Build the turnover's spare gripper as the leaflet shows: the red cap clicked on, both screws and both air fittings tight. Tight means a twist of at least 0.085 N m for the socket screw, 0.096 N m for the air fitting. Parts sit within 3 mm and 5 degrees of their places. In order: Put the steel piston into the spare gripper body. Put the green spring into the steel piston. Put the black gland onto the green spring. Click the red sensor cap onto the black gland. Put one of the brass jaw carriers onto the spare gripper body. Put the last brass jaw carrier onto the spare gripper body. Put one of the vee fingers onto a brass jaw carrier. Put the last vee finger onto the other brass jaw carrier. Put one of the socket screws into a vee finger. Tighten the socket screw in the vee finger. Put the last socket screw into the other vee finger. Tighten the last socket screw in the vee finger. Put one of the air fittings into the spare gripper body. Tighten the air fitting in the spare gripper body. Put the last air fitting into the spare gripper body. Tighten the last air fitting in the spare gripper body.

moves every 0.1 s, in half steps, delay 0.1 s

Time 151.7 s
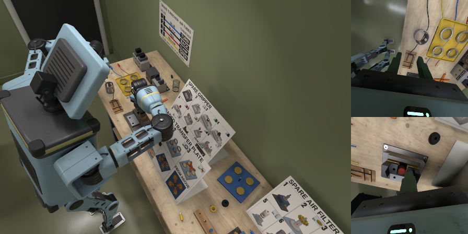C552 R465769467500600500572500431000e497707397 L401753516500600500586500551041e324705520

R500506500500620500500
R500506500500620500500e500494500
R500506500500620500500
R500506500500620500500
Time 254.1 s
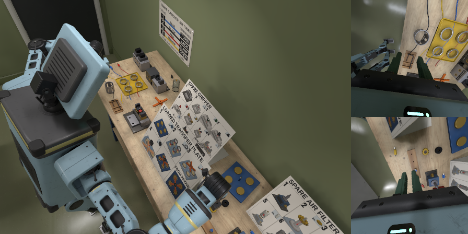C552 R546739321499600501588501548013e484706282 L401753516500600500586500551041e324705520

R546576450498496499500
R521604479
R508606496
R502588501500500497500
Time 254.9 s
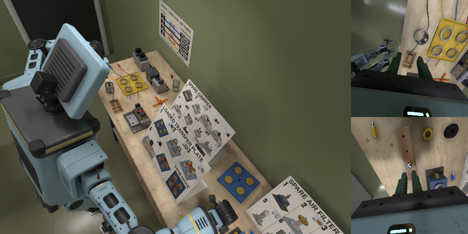C552 R556770309500600500586500551013e484706283 L401753516500600500586500551041e324705520

hold
hold
R500522500500502500515
R502544501500504500500
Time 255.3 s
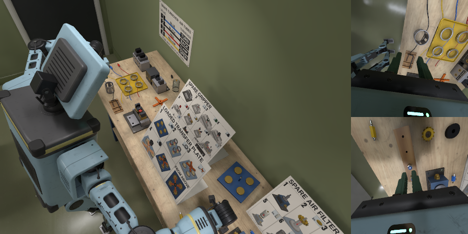C552 R556772309500600500587500550019e484706283 L401753516500600500586500551041e324705520

R502558501
R502560501
R500548500
R500530500
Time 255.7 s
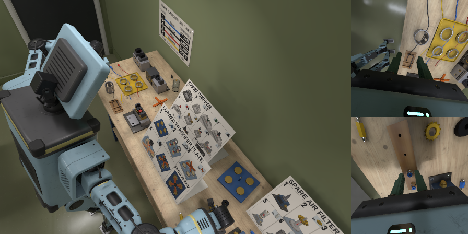C552 R556784309500600500587500549028e487708285 L401753516500600500586500551041e324706520

R500514500
hold
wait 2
R500498500500500500472
hold
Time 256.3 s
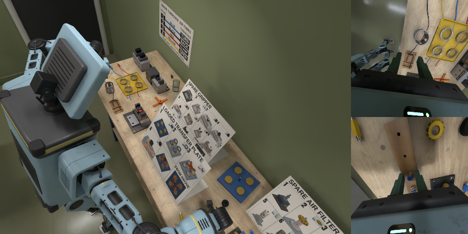C552 R556786309500600500587500549028e487708285 L401753516500600500586500551041e324705520

R500500500
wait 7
R500502500
hold
hold
R500478500
R500448500e489500489
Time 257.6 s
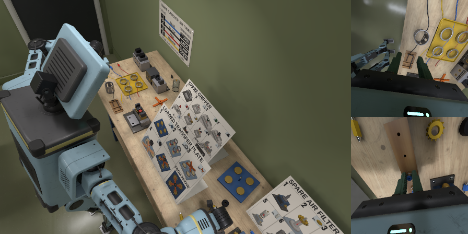C552 R556785309500600500587500549014e487708285 L401753516500600500586500551041e324705520

R500418500e487498487
R496404502e486494489
R486394515500494500500e490494490
R468402531499486502500
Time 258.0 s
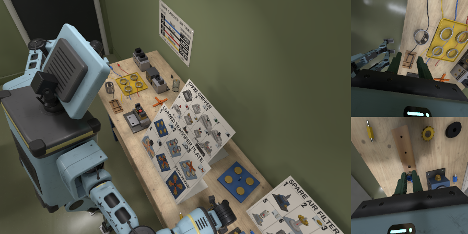C552 R555767310500600500587499550014e483707282 L401752516500600500586500551041e324705520

R445434558499476502500
R422474581499466502500
R414494592500460500500
R412500594502460501500
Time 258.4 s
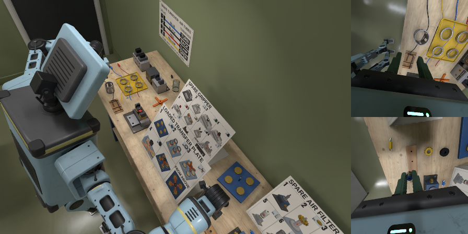C552 R542755324501600499575500566014e480706279 L401753516500600500586500551041e324705520

R412502594500460503500
R412502594500460503500e514504511
R410502594502460501500e521508516
R408502596502460501500
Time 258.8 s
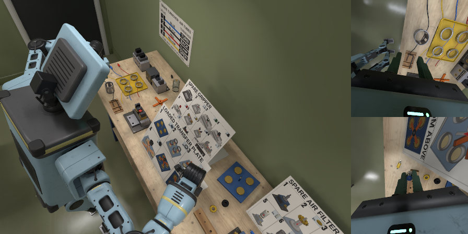C552 R523755344500600499552500585014e482706281 L401753516500600500586500551041e324706520

R408500596502460501500
R408502596500460503500
R411502596500460503500
R411502596500460503500
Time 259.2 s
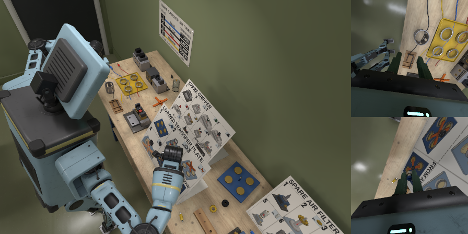C552 R504755364501600500524500597014e493707291 L401753516500600500586500551041e324706520

R414502598502460501500e571502601
R421500603502460501500
R431500606500460500500
R436502612499460502500
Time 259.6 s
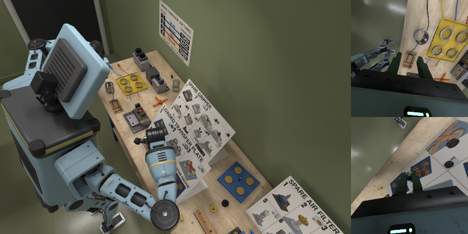C552 R488755383500600500498500600014e505707309 L401752516500600500586500551041e324706520

R441500616502460501500e538500653
R443500613502460501500e522496645
R444498616502460501500
R444500616502460501500
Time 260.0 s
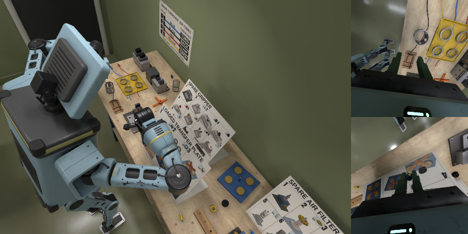C552 R474755411500600499464501593014e514708350 L401753516500600500586500551041e324706520

R444500616503460500500
R445500614501460498500
R445500614500460500500
R445500614502460501500
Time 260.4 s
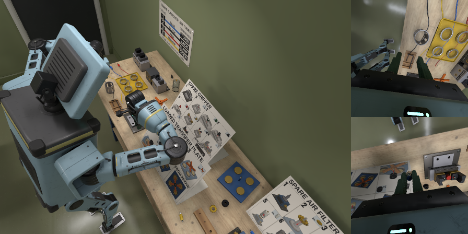C552 R461755436500600499438501578014e507708380 L401753516500600500586500551041e324706520

R445500614503460500500e444490606
R447506611503462500500
R456536597503468500500
R466568577503474500500
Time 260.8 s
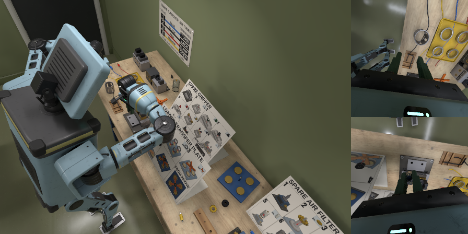C552 R451755458500600499420500560014e497707397 L401753516500600500586500551041e324706520

R484584543500484500500
R498584516
R503568502
R503548500
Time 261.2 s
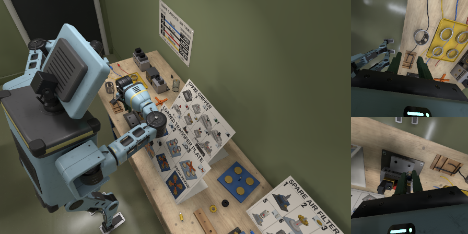C552 R446773469500600499413500549014e489717406 L401753516500600500586500551041e324706520

R503524500
R501508498
hold
hold
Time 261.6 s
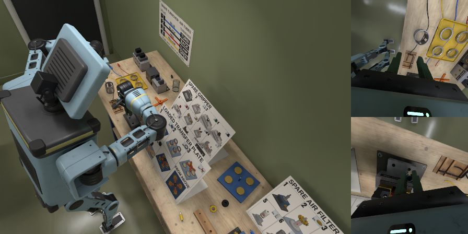C552 R446778468500600500413500549014e489719405 L401753516500600500586500551041e324706520

hold
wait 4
R503510500
R503520500
R500522500
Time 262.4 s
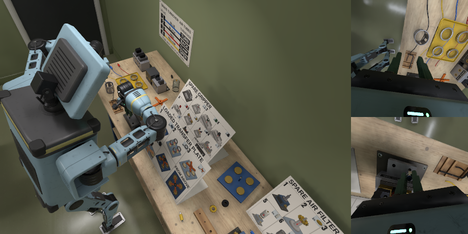C552 R446780468500600499413500549014e489720405 L401753516500600500586500551041e324706520

R500516500
R500508500503500500500
hold
R500500500500500500500
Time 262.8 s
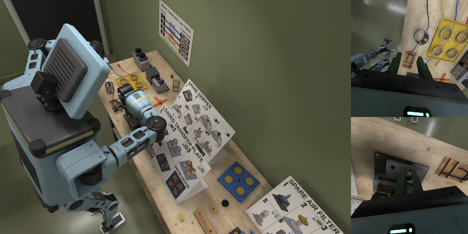C552 R446782468500600500413500549014e489721405 L401753516500600500586500551041e324706520

hold
hold
R500502500
hold
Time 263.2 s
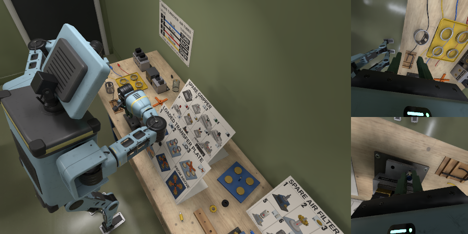C552 R446782468500600500413500549014e489721405 L401753516500600500586500551041e324706520

R498504499
R498506499
R500506500
R500504500
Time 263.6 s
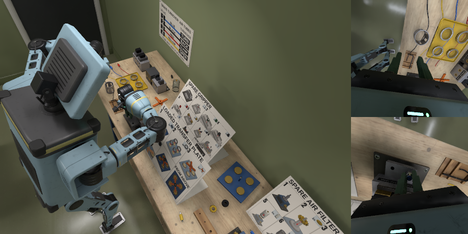C552 R446783468500600500413500549014e489722405 L401753516500600500586500551041e324706520

R500504500
hold
R500502500
hold
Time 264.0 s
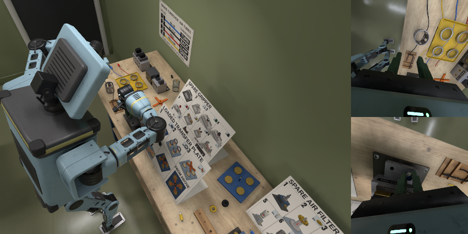C552 R446784468500600500413500549014e489722405 L401753516500600500586500551041e324706520

hold
R500502500
R500502500500506500500
R500502500500544500500
R500502500500586500500
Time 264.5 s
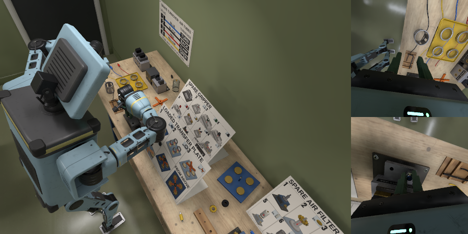C552 R446784468500600500420500561014e489722405 L401753516500600500586500551041e324706520

R500502500499604502500
R500502500499606502500
R500502500500608500500
R500502500500608500500
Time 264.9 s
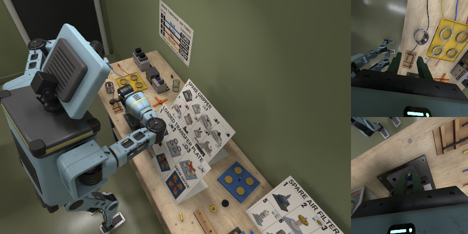C552 R446784468500600500478500597014e488724405 L401753516500600500586500551041e324706520

R500502500502608501500
R500502500502608501500
R500502500499606502500
R502502501499606502500
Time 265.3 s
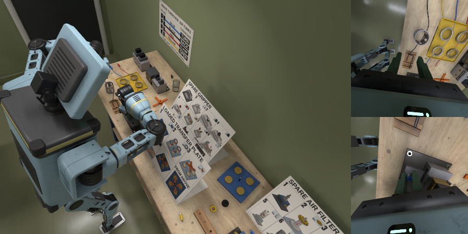C552 R446784468500600500555500583014e488727404 L401753516500600500586500551041e324706520

R502502501500608500500
R502502501500608500500
R502502501502606501500e494524495
R502502501500606500500
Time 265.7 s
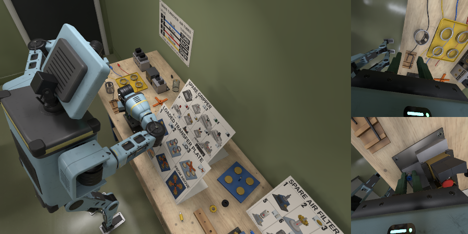C552 R446784468500600500600500508014e487732404 L401753516500600500586500551041e324706520

R502502501500608500500
R502502501500608500500
R502502501500608500500
R502502501500608500500
